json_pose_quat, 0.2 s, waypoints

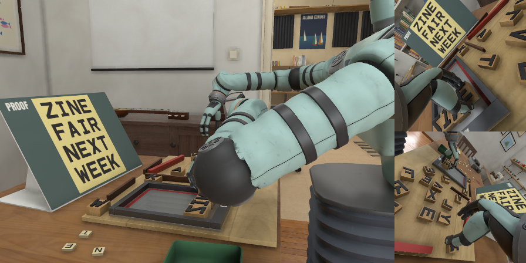R 518 -319 122, 0 0 -100, 36 93 0, 52, tips 13 7 105, 18 71 105, 3 71 105. L 439 33 55, -1 0 -100, -100 1 1, 39, tips 13 -12 105, 18 -64 105, 3 -64 105. Base. Camera 261 720 313, 28 -94 -17, -96 -29 0
{"right": {"position": [0.518, -0.319, 0.122], "rotation": [0.001, 0.184, 0.983, 0.001], "gripper": 0.052, "thumb": [0.013, 0.007, 0.105], "index": [0.018, 0.071, 0.105], "middle": [0.003, 0.071, 0.105]}, "left": {"position": [0.439, 0.033, 0.055], "rotation": [0.001, 0.704, -0.710, -0.004], "gripper": 0.039, "thumb": [0.013, -0.012, 0.105], "index": [0.018, -0.064, 0.105], "middle": [0.003, -0.064, 0.105]}, "base": [0.000, 0.000, 0.000]}

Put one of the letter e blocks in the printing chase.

{"right": {"position": [0.518, -0.319, 0.123]}, "left": {"position": [0.439, 0.033, 0.043], "rotation": [0.000, 0.704, -0.711, -0.003], "gripper": 0.024, "thumb": [0.014, -0.027, 0.103], "index": [0.018, -0.057, 0.104], "middle": [0.004, -0.059, 0.104]}}
